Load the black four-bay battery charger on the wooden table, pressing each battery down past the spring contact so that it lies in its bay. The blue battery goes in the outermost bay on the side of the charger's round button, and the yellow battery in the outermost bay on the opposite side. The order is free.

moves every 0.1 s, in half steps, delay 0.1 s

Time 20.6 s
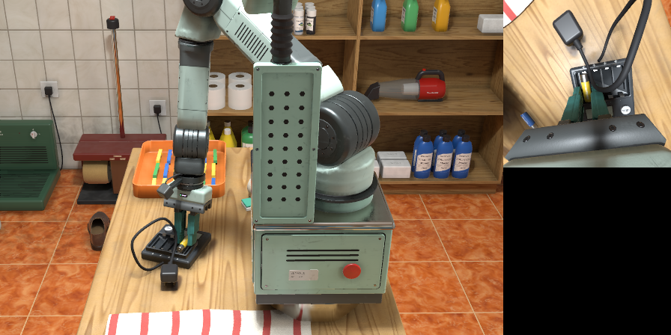C527 R466718573493598480406500534019e484580589

R501488502
R501478504e498476471
R503480503
R504488500
hold
hold
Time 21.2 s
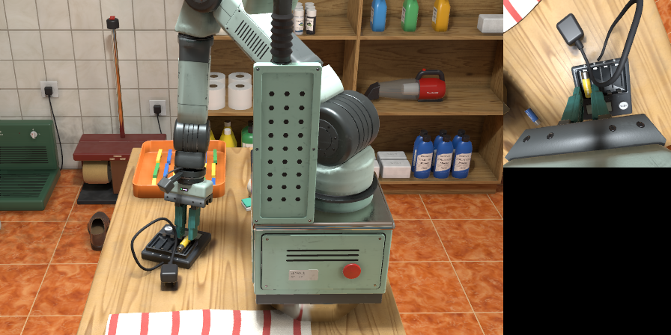C527 R467715574493598480406500534019e484577585

hold
R500500500500500500481
hold
hold
hold
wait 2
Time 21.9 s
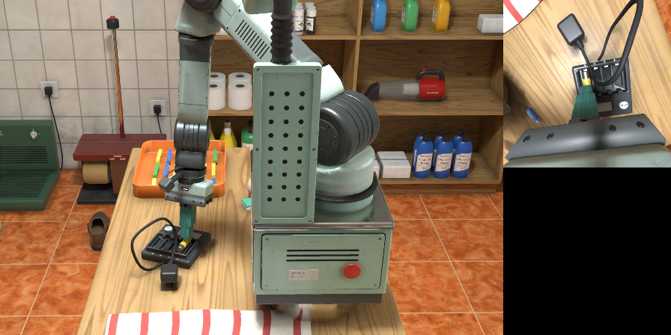C527 R467714574493598480406500534000e485576584

R498500490
R493502475
R490504469
R493508481
R497512493
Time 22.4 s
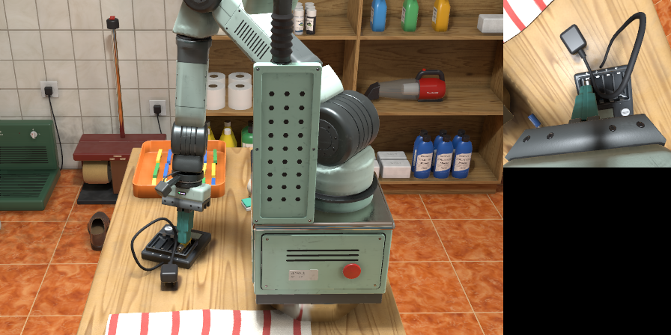C527 R466715569493598480406500534000e484577584

R499512498
R500510500
R501508502
R500506500
hold
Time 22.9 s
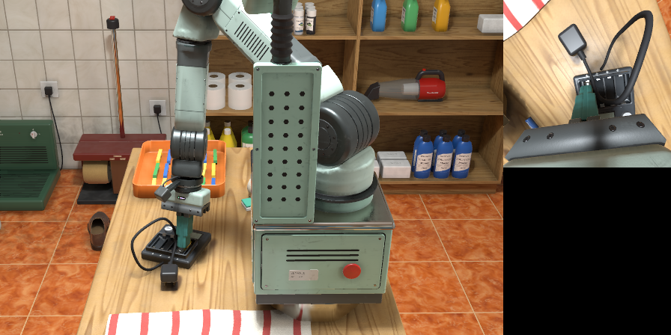C527 R466717569493598480406500534000e484580587

hold
R506488504
R514474508
R532466511498498501500
R557468515494494502515
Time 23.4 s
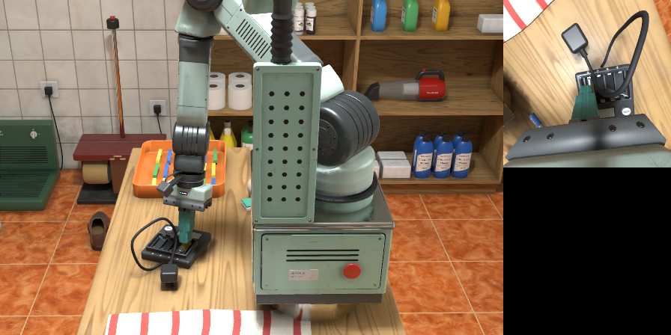C527 R467715570493598480406500534000e485577585

R584478517484484504500
R600488520471472507526
R606494520460462509500
R605498518457460506500
R600506515465466503500
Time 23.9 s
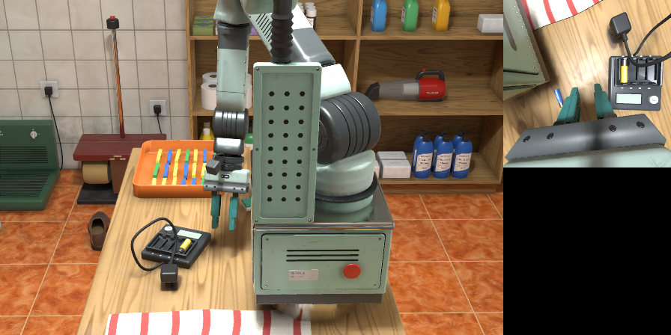C527 R490709575494591458401499513028e501574598

R592512512472474500500e514538542
R568518504485484499500
R538520498493492498500
R516514498
R506508498
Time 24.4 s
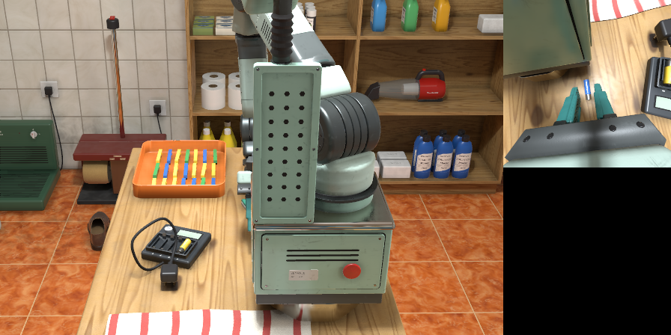C527 R508713577502582442400500496028e505583609

hold
hold
hold
R499512498500504500500
R500526496500506500500
R502536493
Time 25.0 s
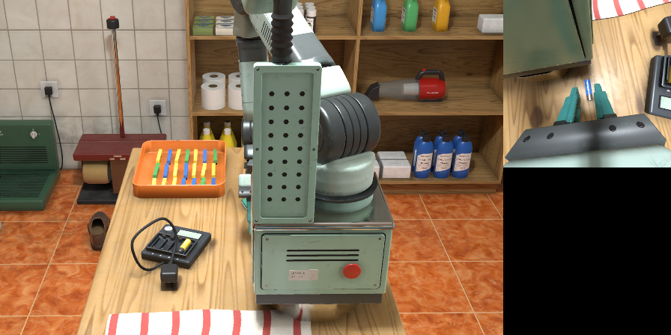C527 R508715576501582442400500498028e506585610

R501538491500502500500
R502536489
R501530491500502500500
R500520494
R499510498
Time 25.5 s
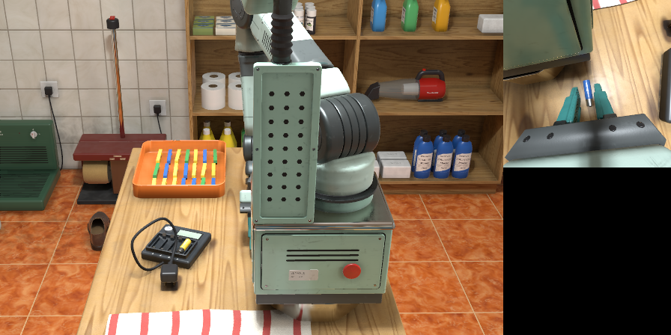C527 R509724574500582442400500500028e506594616

R500504500
hold
R500500500500500500472
hold
hold
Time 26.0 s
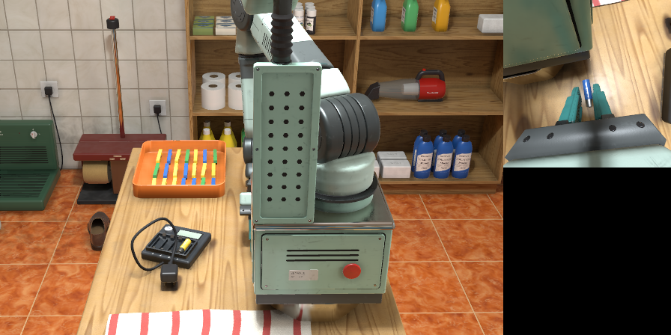C527 R509725574500582442400500500017e507596617

hold
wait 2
R489484517500492500500
R479470534500482500500
R476472543500460500500
R481486541500440500500
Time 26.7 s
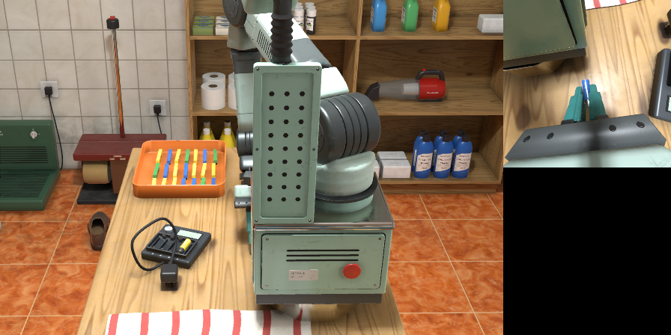C527 R506721578505582443400500491013e502592613

R485496538502430499500
R486500537502426499500
R488500535500428500500
R488500535500426500500
R486502537500426500500e440510439
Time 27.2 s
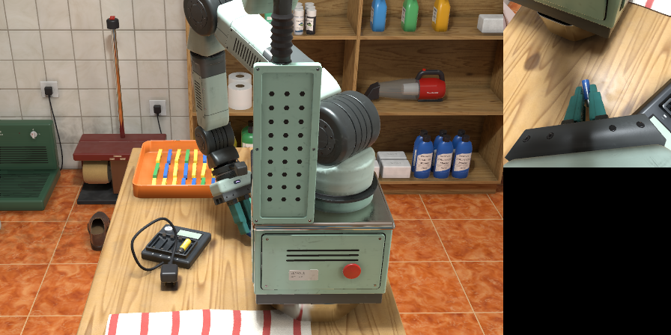C527 R502720588538582457425500434013e484592598

R485504540500428500500
R483506539502436499500
R481510539502442499500
R484516532502460499500
R489520521500478500500
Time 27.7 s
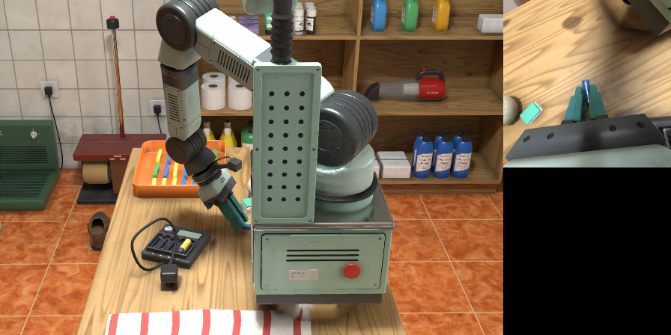C527 R498721598555582485474500403013e472595585

R494518511500490500500
R497512503
R500506500
hold
hold
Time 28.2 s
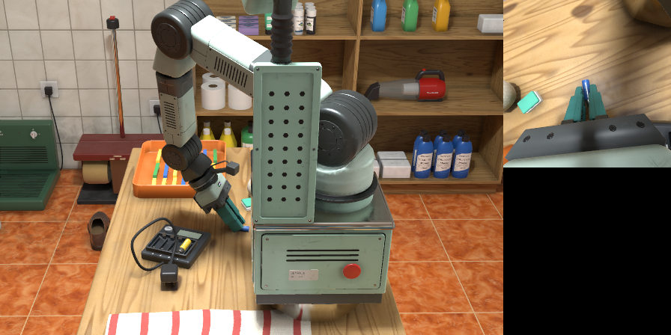C527 R496725600556582489481500402013e469598584

hold
R500500500500500500514
R500500500500500500510
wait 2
R500500500502500510500
R500498500506500528500
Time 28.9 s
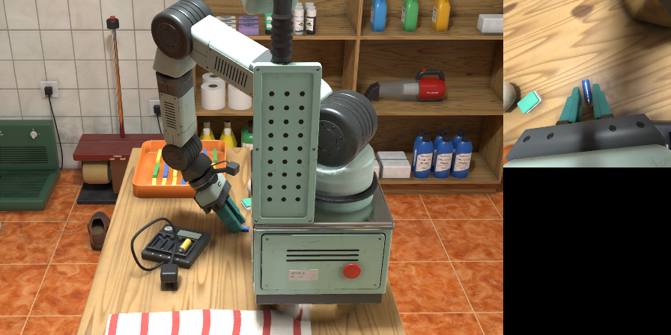C527 R496725600556582489481500402023e469598584

R500500500509500546500
R500504500511500558500
R500506500512500566500
R500504500513500568500
R498502501513500563500
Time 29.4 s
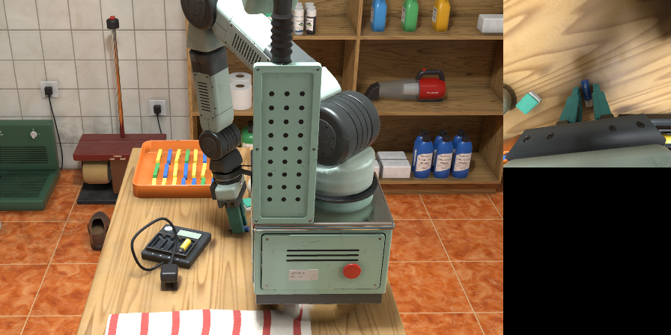C527 R497726600513599497481500402023e483587594

R498500501511500551500
R498500501508500538500
R500502500504500522500
hold
hold
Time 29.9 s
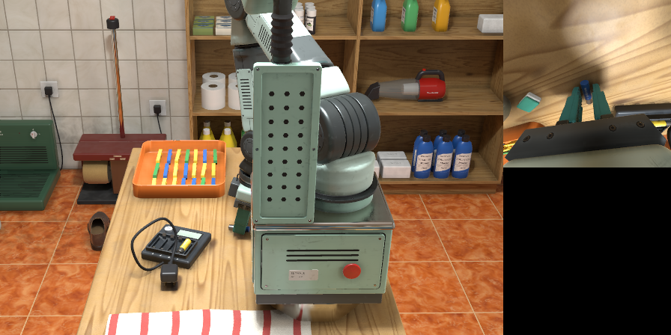C527 R496726600478598504481500402023e504588611

R498500501
hold
hold
R500500500500500500477
hold
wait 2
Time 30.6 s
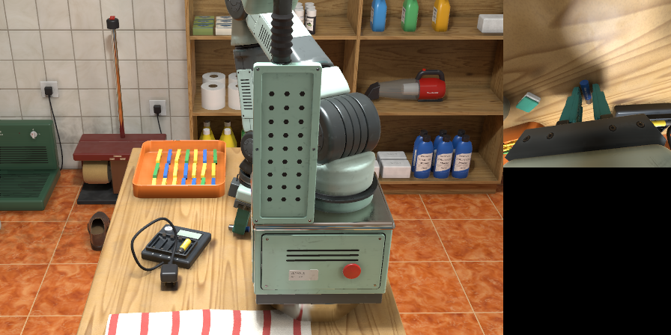C527 R496726600478597504481500402016e504589611

hold
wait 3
R490470502500498500500
R477440502500492500500
R459430488499470496500
R442438471499450492500
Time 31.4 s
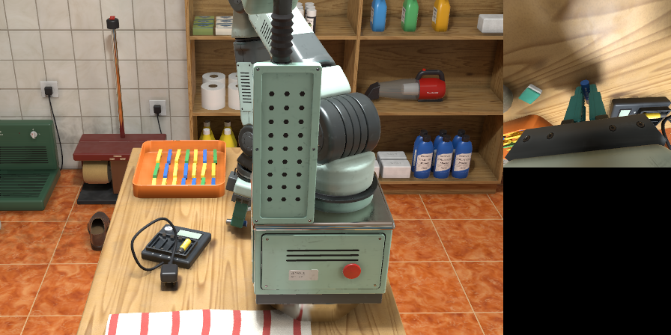C527 R494720600478597504483500401013e505582608

R437460464501438491500
R440478465501432491500
R443488468501430491500
R444492470503430492500
R446498471505432492500
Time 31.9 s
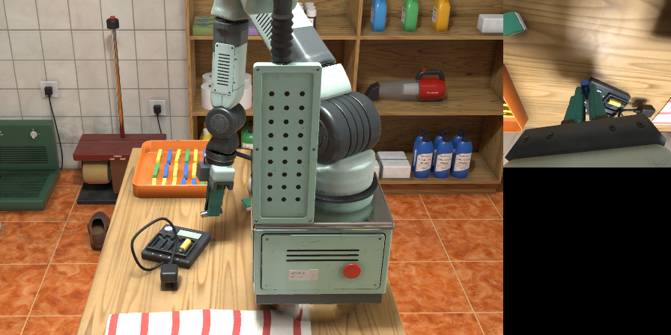C527 R479710592486599494537500407013e500572595

R444502470506430493500
R440502472506432493500
R435502469507434495500
R432504468507444495500
R433508470506456498500
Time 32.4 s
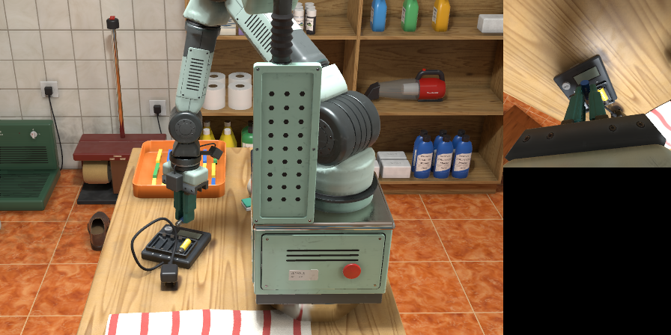C527 R464710584497600494584500446013e490574588

R447510478504472499500
R466510485
R485506493501496502500
R494504496
hold
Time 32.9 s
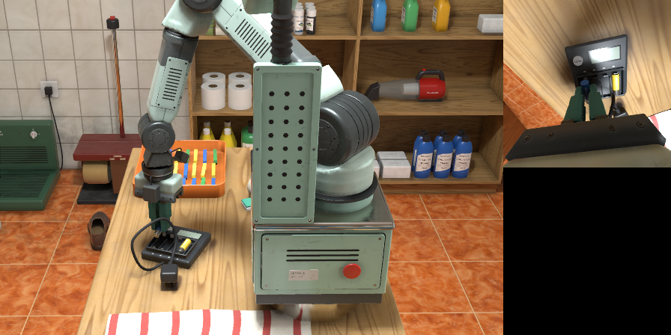C527 R452712579499600497594500466013e483578584

R500502500
hold
hold
hold
R499508496
R499516492
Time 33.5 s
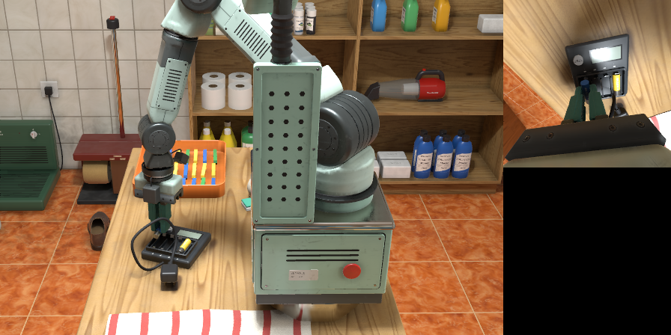C527 R452713579498600497594500466013e483578584

R499518492
R498514494498500501500
R497512493494500502500
R497508493493500503500
R499506496489500504500
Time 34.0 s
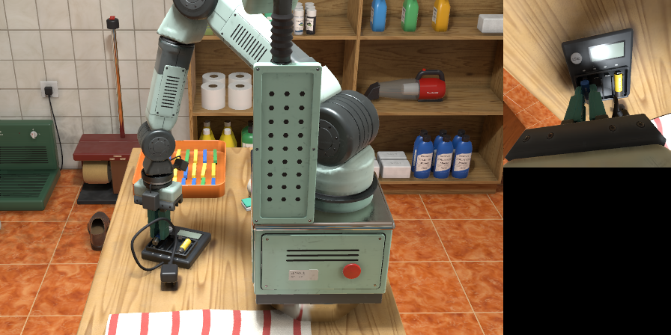C527 R452717577498600495594500466013e480581584

R500506500482500505500
R503506501479500506500
R500502500481500507500
R500502500487502505500
R498502501494500502514
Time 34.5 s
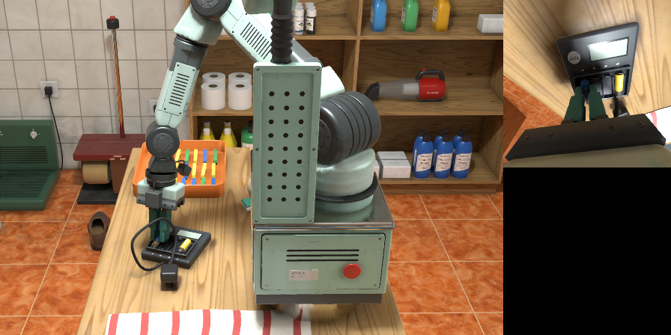C527 R452718577494598481594500466013e489587599

R500500500498500501507
R500500500
hold
hold
hold
R500490500
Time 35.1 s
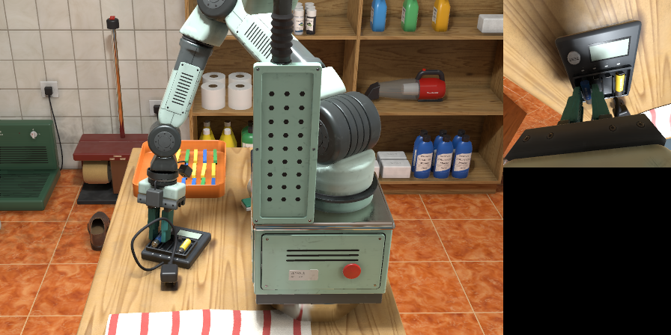C527 R451718577492597478594500466020e491588602

R499480498
R496480489
R493488481
R494494483
hold
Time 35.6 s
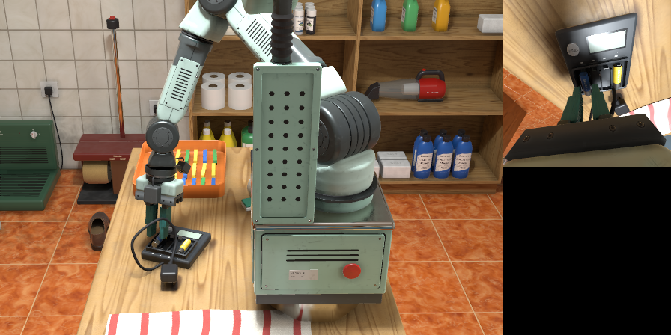C527 R451715574492597479594500466020e491585601

hold
R500500500500500500480
hold
hold
hold
hold
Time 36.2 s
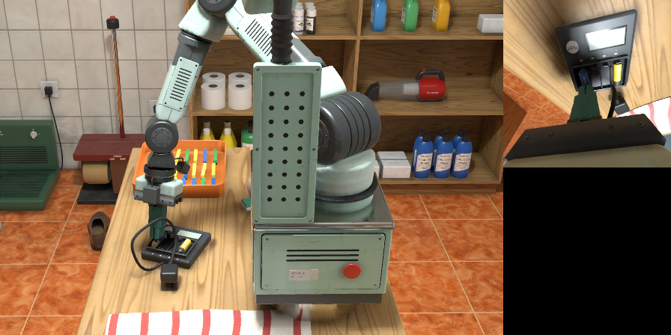C527 R450714574492597479594500466002e491585600

R500506500
R500512500
R500514500
R500512500
R500510500
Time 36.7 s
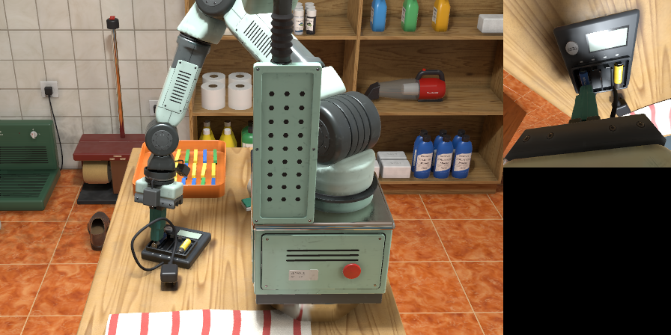C527 R450716574492597479594500466000e490586600

R500508500
hold
hold
R502482506
R502458512
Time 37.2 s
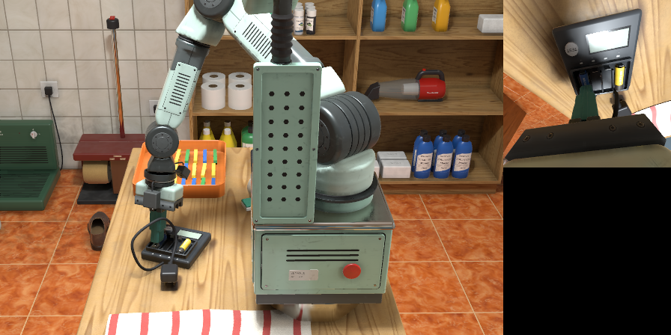C527 R451717574493597479594500466000e489587600

R504432522
R506418528500500500528
R509418535
R510426537500500500540
R508444531500500500540
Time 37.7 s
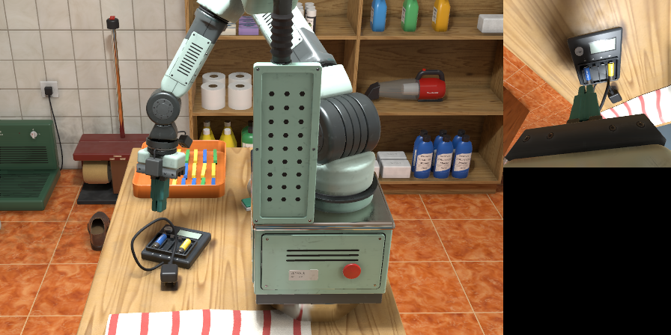C527 R452699581492597479594500466009e503577602

R506464521500500500540
R502480512500500500540
R502492506500500500540
R500498500500500500535
hold
